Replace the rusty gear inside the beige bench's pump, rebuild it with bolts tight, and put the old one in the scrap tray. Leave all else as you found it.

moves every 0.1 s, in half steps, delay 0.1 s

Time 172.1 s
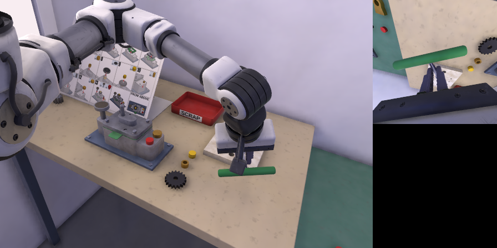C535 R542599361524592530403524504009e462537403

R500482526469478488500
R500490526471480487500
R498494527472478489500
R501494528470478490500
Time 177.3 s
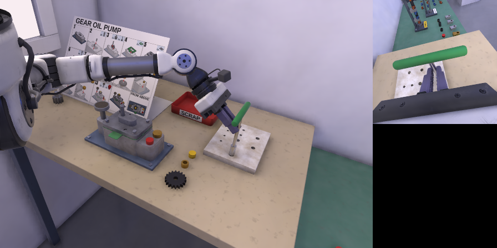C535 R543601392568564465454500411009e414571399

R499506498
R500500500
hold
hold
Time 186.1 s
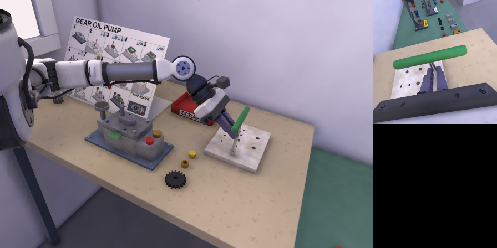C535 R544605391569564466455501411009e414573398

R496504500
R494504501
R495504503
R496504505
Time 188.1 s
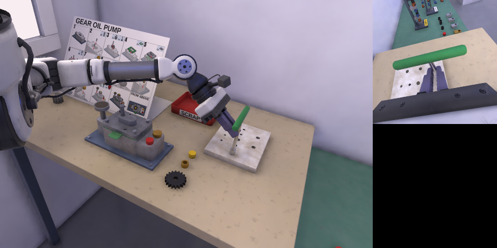C535 R544605392568564465455500411009e415573398

R500502493
R500504493
hold
R500504496
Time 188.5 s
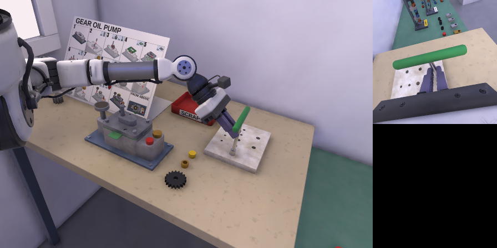C535 R544605391569564466455501411009e414573398

R497502495
hold
R496504498
R496504500
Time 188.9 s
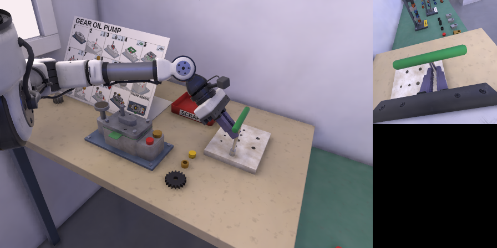C535 R544605391569564466455501411009e414573398

hold
R496502505
R496504505
R499504506
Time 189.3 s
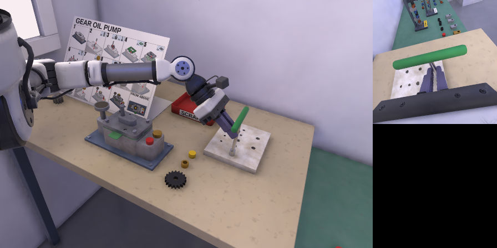C535 R543605391569563465454501411009e413574397

R500504504
hold
R500502504501504502500
hold
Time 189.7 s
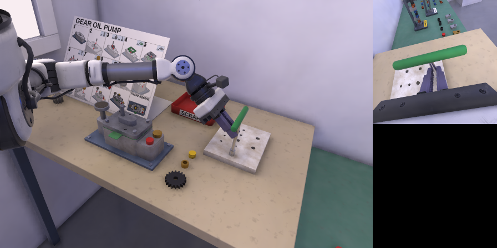C535 R543605391569563465454500411009e414574398

R500504504501498502500
R502504503503492501500
R501504502
R501504502503500501500
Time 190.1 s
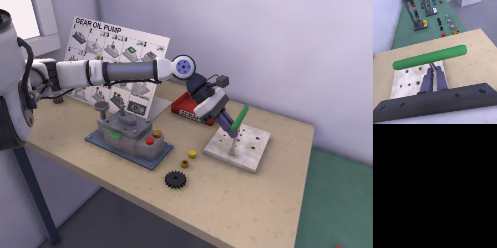C535 R543605392569564465455500411009e414573398

R501504502500506500500
R501502502500506500500
R501502502501500502500
R502504499503494501500
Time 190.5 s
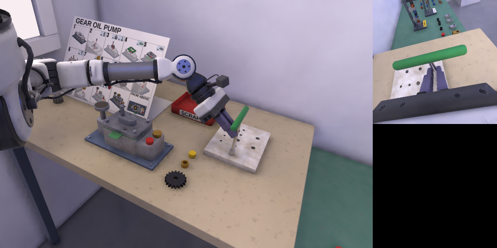C535 R543605392568564463453499412009e414574398

hold
hold
R498502501500504500500
R498502501500506500500
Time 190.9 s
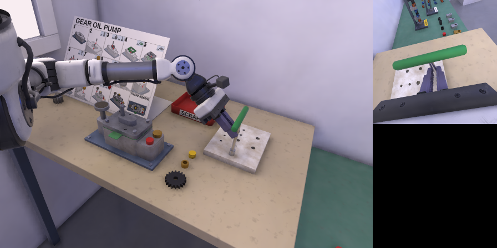C535 R543605391569564466455500411009e414573398

R501504502
R501504502501496502500
R501502502501492502500
hold
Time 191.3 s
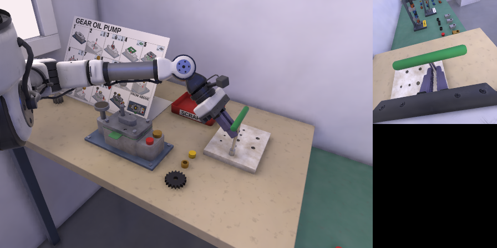C535 R543605392568564464454500411009e414573398

R499504503500504500500
R501504502500508500500
R502504503
R504502502501498502500
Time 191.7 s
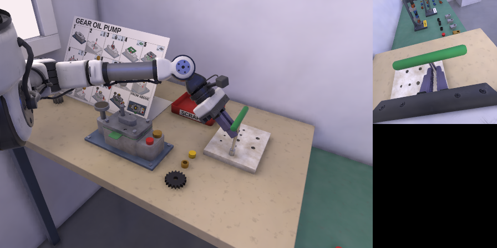C535 R543605392568563464453500412009e414574398

R503504501501492502500
R504504500
R502504499502500499500
R501502497500506500500
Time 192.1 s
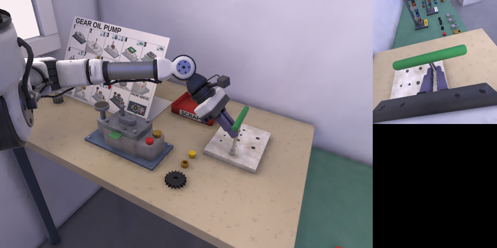C535 R543605392569564466455500410009e414573398

R498502497500506500500
R501504497500500500500
R501504497500494500500
R498502497
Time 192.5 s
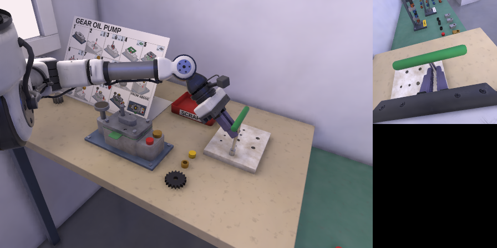C535 R543605391568564464453500411009e414573398

R497502499500500500500
R497504499498506501500
R498504501499508503500
R498504501499502503500
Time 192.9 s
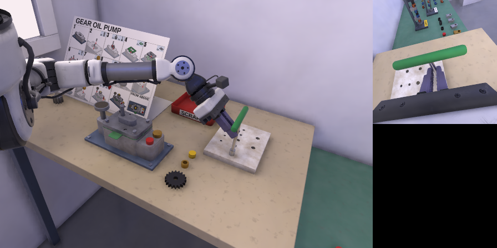C535 R543605391569564465454501411009e413573398

R499504503501496502500
R498502504501492502500
R500504504501496502500
R500504504501504502500
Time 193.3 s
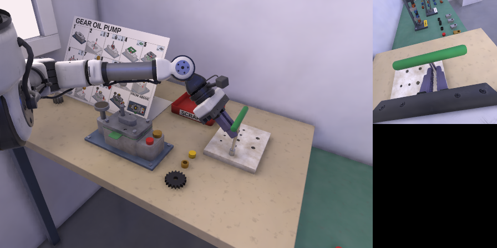C535 R543605391569564466455500411009e413573398

R502502503501508502500
R505502504
R504504502503496501500
R503504501502492499500
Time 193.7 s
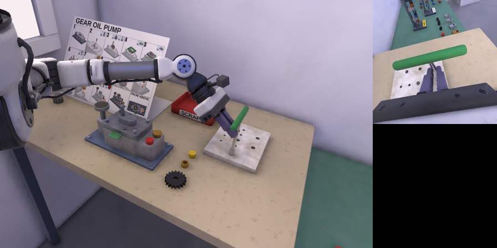C535 R543605392567564463453499412009e415573398

R502504499
R503502498500502500500
R504504495500508500500
R503504493500506500500
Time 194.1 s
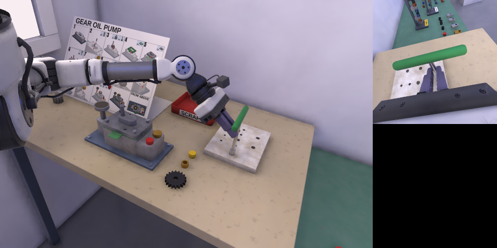C535 R543605392569564466455500411009e414573398

R501502494500498500500
R500502493498494501500
R500504493498494501500
R498502497498500501500
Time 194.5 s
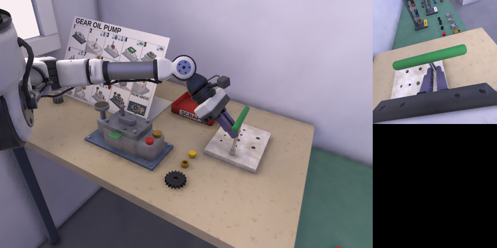C535 R544605391569564466455501411009e414572398

R496504498498508501500
R496504498498508501500
R496504498498502501500
R496502500499494503500
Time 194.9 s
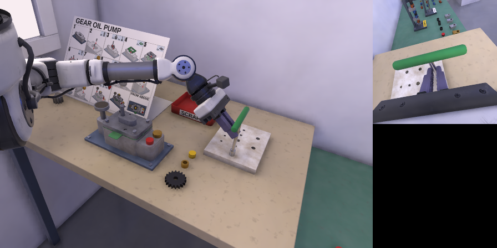C535 R543605391568564464453501412009e414573398

R497504502499494503500
R497504502499498503500
R498504504501506502500
R496504505501508502500
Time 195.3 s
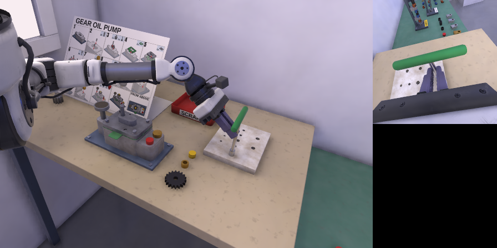C535 R543605391569563466455500410009e413573398

R499504506501502502500
R500502507501496502500
R500502507501492502500
R501504506501496502500
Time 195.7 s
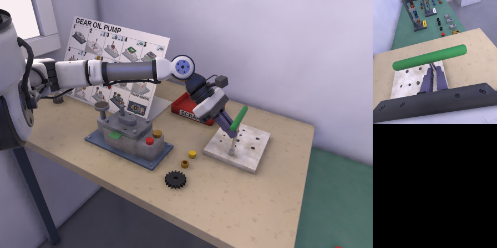C535 R543605392568563464454500411009e413573398

R503504505501502502500
R502504503503506501500
R504502502
R506502501502498499500
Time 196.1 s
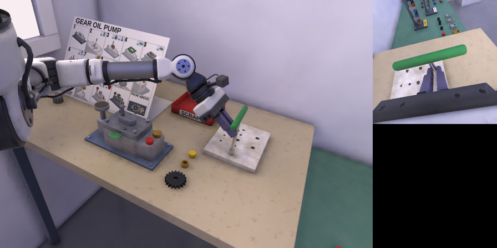C535 R543605392568564464453499412009e414573398

R507504503500494500500
R506502501500494500500
R505502497502500499500
R504504495502506499500
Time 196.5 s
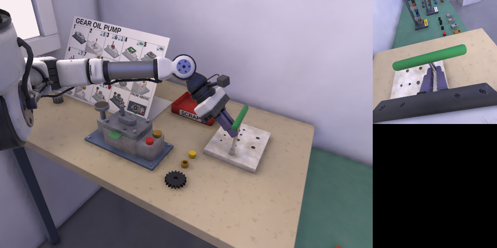C535 R543605392568564465455499411009e414572398

hold
R502502496500500500500
R501502497500494500500
R502502496
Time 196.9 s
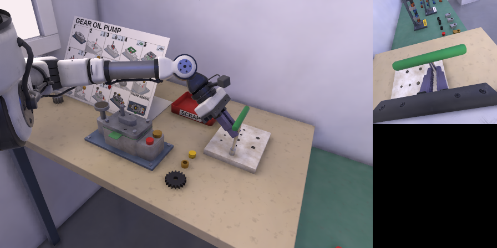C535 R544605392568565465454500411009e415572398

R501504494497500499500
R503502493498506501500
R500502493498508501500
R500504493498504501500
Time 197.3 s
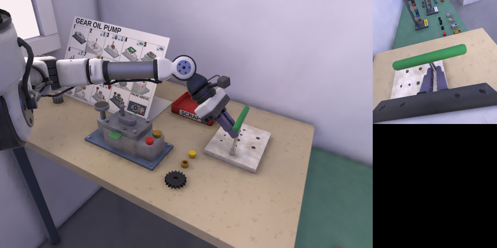C535 R544605392568564466454501411009e414572398

R500504496499496498500
R498502497500492500500
R498502497498496501500
R497504495498504501500
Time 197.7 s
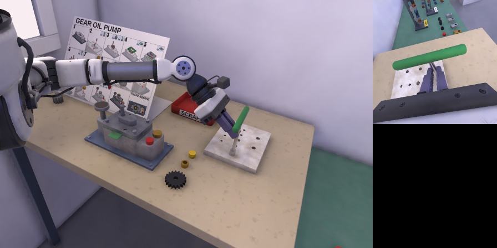C535 R544605391569564467455501410009e414572398

R496504498498508501500
hold
R497502502499498503500
R497502502499494503500
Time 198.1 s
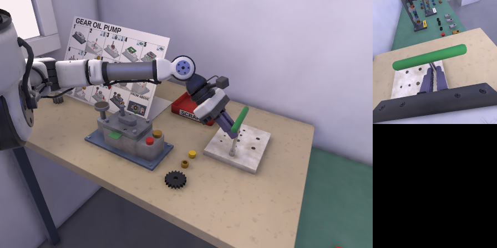C535 R543605391568564464453501412009e414573398

R498504504
R498504504499502503500
R498502504501506502500
R499502506501506502500
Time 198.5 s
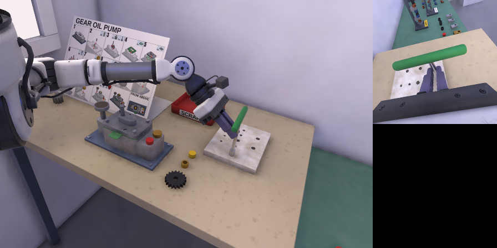C535 R543605391569564465455500411009e413573398

R500504504501502502500
R500504504
hold
hold
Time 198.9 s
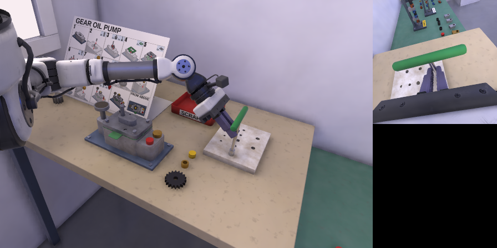C535 R543605392568564463453500412009e414573398

R500500500500500500500
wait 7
R500500500500500500523
hold
hold
hold
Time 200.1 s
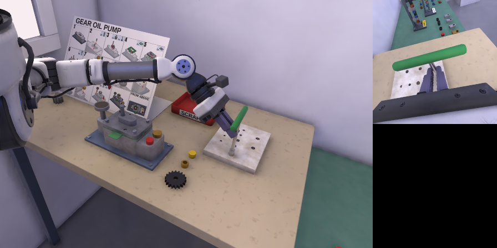C535 R543605392568564463453500412009e414573398

hold
hold
hold
hold
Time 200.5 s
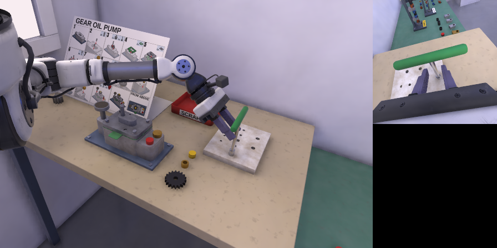C535 R543605392568564463453500412032e414573398

hold
hold
R493496504500498500500
R486488511501496502504
R471474518
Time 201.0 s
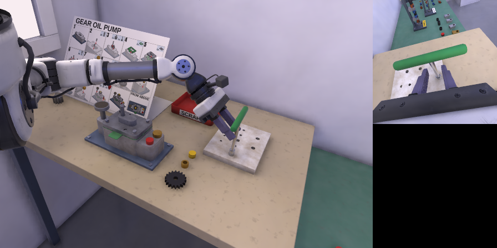C535 R542605392568564464453500412032e414573398

R461462520
R459456521503506501500
R464456518508514502500
R479466508515522505500
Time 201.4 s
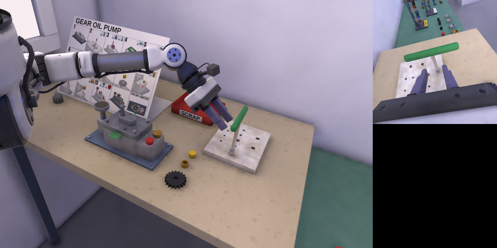C535 R535598396568565465453501412036e408569397

R494474501519528507500
R503480493520532506503
R505482492520532506500
R503482493520532506500
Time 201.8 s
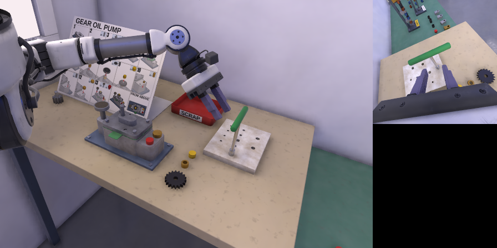C535 R533592396558572461438508422036e411562400

R505478497520532506500
R504478495521532508503
R504478495521532508496
R504478495520532506500
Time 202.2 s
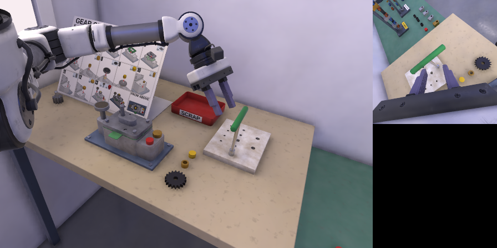C535 R534588395546580460421515440039e419555403

R503482498520532506500
R506490499520532506500
R510494496520532506500
R511498495521532508500
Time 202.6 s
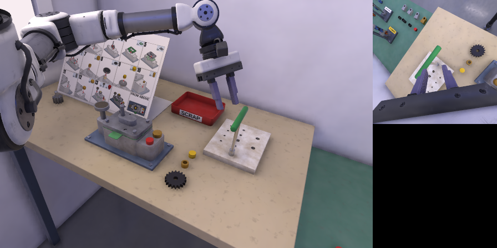C535 R535584394533587464409519462035e426548405

R511502495521532508500
R511502495520532506500
R511502495520532506500
R510502494520532506500
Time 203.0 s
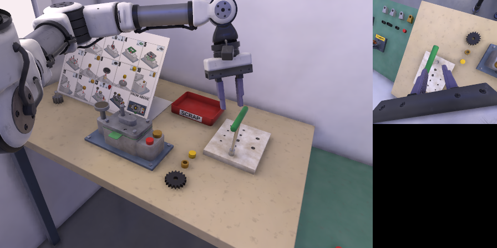C535 R537584394521593471403518486035e435542406

R512502493520532506500
R510500494520530506500
R511498495521532508500
R511500495521532508500
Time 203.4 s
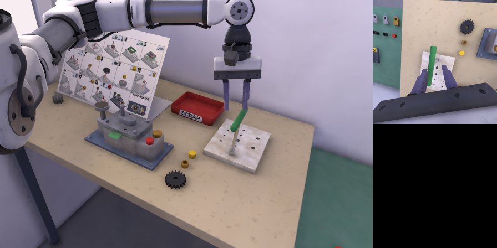C535 R539584392511597481402514511035e443537406

R514502496522532505500
R512504497520532506500
R511508498520530506500
R508524497514520503500
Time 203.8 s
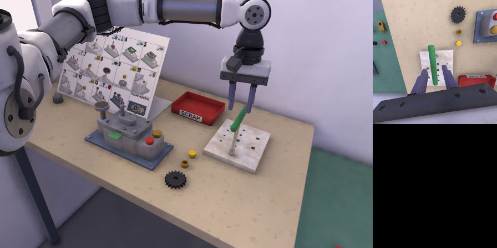C535 R542585392504600494406505535035e450533405

R503538498506508501500
R503538501
R503528501
R503512501
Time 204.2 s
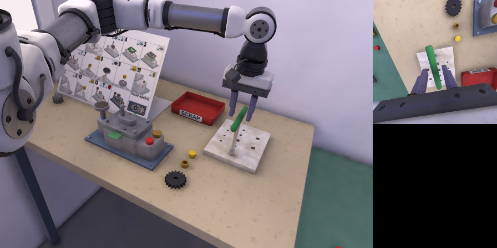C535 R543591391501600500410501543035e452534405

hold
hold
R500500500
R500502500
R500506500
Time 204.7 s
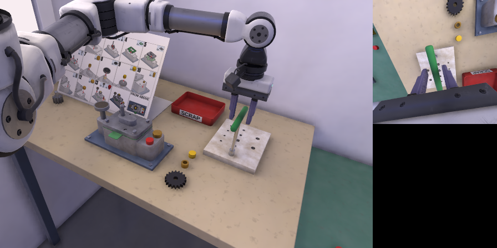C535 R543592391502600500410502543035e453535405

R499512498501500502496
R499518498
R498524497501502502493
R499528498
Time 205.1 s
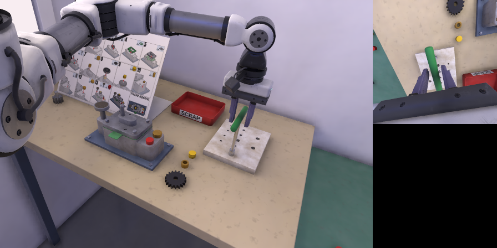C535 R543595391501600500410501543028e453535405

R497530499498502501497
R497530499
R498528501
R503522501
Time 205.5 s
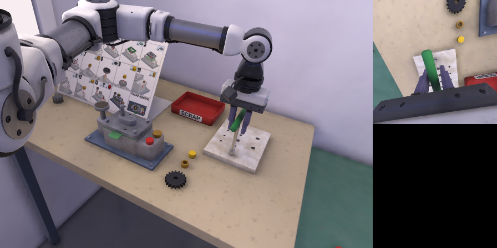C535 R543601391500600500410500544025e453538405

R503514501
hold
R500502500501500502503
hold
